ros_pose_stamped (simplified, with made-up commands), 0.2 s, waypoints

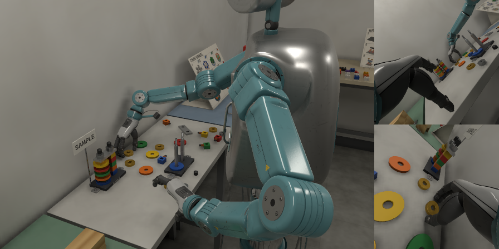R 580 -64 15, 0 1 -100, 33 94 1, 52, tips 15 14 124, 21 80 126, 4 81 125. L 274 250 82, 55 -33 -77, -66 40 -64, 96, tips 15 12 123, 21 -106 124, 4 -106 125. Base. Camera -36 970 710, 30 -85 -44, -94 -33 0
right_pose: {position: {x: 0.5805, y: -0.0643, z: 0.0149}, orientation: {x: 0.170, y: 0.985, z: 0.006, w: 0.001}}
right_gripper: {position: 0.0520}
right_thumb: {thumb_x: 0.0151, thumb_y: 0.0136, thumb_z: 0.1244}
right_index: {index_x: 0.0211, index_y: 0.0804, index_z: 0.1257}
right_middle: {middle_x: 0.0045, middle_y: 0.0807, middle_z: 0.1254}
left_pose: {position: {x: 0.2736, y: 0.2498, z: 0.0819}, orientation: {x: -0.463, y: 0.818, z: -0.297, w: 0.167}}
left_gripper: {position: 0.0960}
left_thumb: {thumb_x: 0.0152, thumb_y: 0.0120, thumb_z: 0.1231}
left_index: {index_x: 0.0212, index_y: -0.1057, index_z: 0.1242}
left_middle: {middle_x: 0.0041, middle_y: -0.1062, middle_z: 0.1253}
base: {forward: 0.0000, left: 0.0000, turn_left: 0.000}

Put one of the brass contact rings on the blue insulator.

right_pose: {position: {x: 0.5805, y: -0.0636, z: 0.0143}, orientation: {x: 0.168, y: 0.986, z: 0.009, w: 0.002}}
right_gripper: {position: 0.0517}
right_thumb: {thumb_x: 0.0147, thumb_y: 0.0144, thumb_z: 0.1244}
right_index: {index_x: 0.0212, index_y: 0.0803, index_z: 0.1257}
right_middle: {middle_x: 0.0044, middle_y: 0.0808, middle_z: 0.1254}
left_pose: {position: {x: 0.2738, y: 0.2498, z: 0.0818}, orientation: {x: -0.469, y: 0.814, z: -0.297, w: 0.169}}
base: {forward: -0.0001, left: 0.0000, turn_left: 0.000}
